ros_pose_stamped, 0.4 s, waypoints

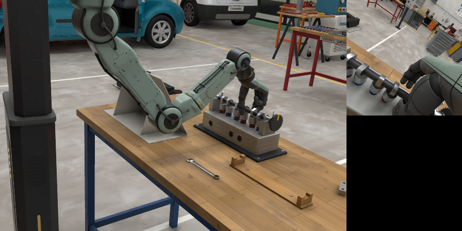R 734 86 1012, 2 7 -100, 98 17 3, 54, tips 20 20 148, 30 93 150, 8 92 149, -13 49 79. Base. Camera -233 -1195 1549, 41 84 -35, 91 -42 7
pose: {position: {x: 0.7338, y: 0.0862, z: 1.0117}, orientation: {x: -0.642, y: -0.765, z: -0.033, w: 0.018}}
gripper: {position: 0.0535}
thumb: {thumb_x: 0.0197, thumb_y: 0.0203, thumb_z: 0.1484}
index: {index_x: 0.0303, index_y: 0.0934, index_z: 0.1497}
middle: {middle_x: 0.0083, middle_y: 0.0924, middle_z: 0.1494}
ring: {ring_x: -0.0132, ring_y: 0.0487, ring_z: 0.0789}
base: {forward: 0.0000, left: 0.0000, turn_left: 0.000}

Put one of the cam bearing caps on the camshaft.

pose: {position: {x: 0.7338, y: 0.0862, z: 1.0207}, orientation: {x: -0.642, y: -0.765, z: -0.033, w: 0.018}}
gripper: {position: 0.0540}
thumb: {thumb_x: 0.0198, thumb_y: 0.0194, thumb_z: 0.1484}
index: {index_x: 0.0303, index_y: 0.0929, index_z: 0.1498}
middle: {middle_x: 0.0082, middle_y: 0.0931, middle_z: 0.1495}
ring: {ring_x: -0.0132, ring_y: 0.0488, ring_z: 0.0788}
base: {forward: 0.0002, left: 0.0000, turn_left: 0.000}
